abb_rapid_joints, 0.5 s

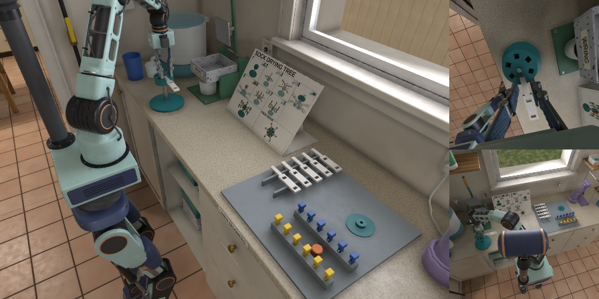R joints -41 31 8 86 -5 62 141, 404 393 184, 0 0 -100, 100 -3 0, 30. Torso joints 430. Base. Camera -38 -853 793, 40 67 -63, 86 -52 0
MoveAbsJ [-40.8,31.3,7.9,86.4,-4.5,62.4,141.4], vmax, fine, tool0;
g_MoveTo 30.0;
Set_torso [430.4];
Set_base [0.0,0.0,0.0];

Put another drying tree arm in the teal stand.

MoveAbsJ [-40.9,30.3,7.9,84.8,-4.3,65.0,141.1], vmax, fine, tool0;
